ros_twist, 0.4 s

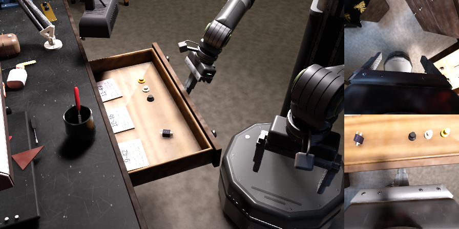R 227 -371 38, 30 -30 -90, -71 -71 0, 0. L 599 -13 245, 0 0 -100, 0 -100 0, 110. Camera 1065 -46 807, -65 -29 -70, -41 91 0

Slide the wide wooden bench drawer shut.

right_twist: {linear: {x: 0.076, y: -0.079, z: -0.005}, angular: {x: -0.10, y: -0.11, z: 0.00}}
right_gripper: {position: 0.002}
left_twist: {linear: {x: 0.000, y: 0.000, z: 0.000}, angular: {x: 0.00, y: 0.00, z: 0.00}}
left_gripper: {position: 0.110}
